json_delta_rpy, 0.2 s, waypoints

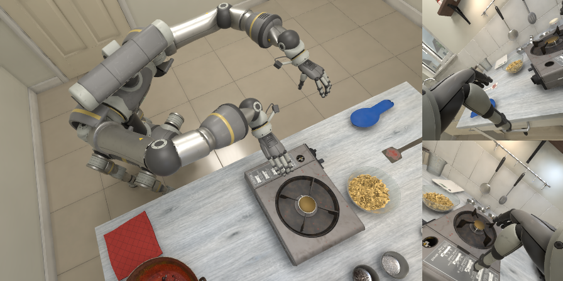R 822 -69 191, 33 -12 -94, 67 -66 32, 81, tips 13 -11 103, 18 89 104, 3 89 105, -11 90 102, -24 88 86. L 863 232 202, 27 -20 -94, -87 37 -33, 81, tips 13 11 103, 18 -88 105, 3 -89 106, -11 -90 102, -24 -88 86. Camera 794 -409 957, -26 39 -88, 93 35 -11

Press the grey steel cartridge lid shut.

{"right": {"position": {"x": -36.3, "y": 10.6, "z": 27.6}, "rotation": {"roll": 0.5, "pitch": 0.6, "yaw": 0.1}, "thumb": {"thumb_x": -0.3, "thumb_y": 0.5, "thumb_z": 0.2}, "index": {"index_x": -0.1, "index_y": -0.7, "index_z": 0.2}, "middle": {"middle_x": 0.1, "middle_y": -0.3, "middle_z": -0.1}, "little": {"little_x": 0.0, "little_y": -0.4, "little_z": 0.2}}, "left": {"position": {"x": -0.5, "y": -0.4, "z": -0.4}, "rotation": {"roll": 0.0, "pitch": 0.0, "yaw": -0.2}, "thumb": {"thumb_x": 0.0, "thumb_y": -0.4, "thumb_z": 0.1}, "index": {"index_x": 0.2, "index_y": -1.1, "index_z": -0.5}, "middle": {"middle_x": -0.1, "middle_y": 0.8, "middle_z": 0.2}, "ring": {"ring_x": 0.0, "ring_y": -0.1, "ring_z": 0.0}}}
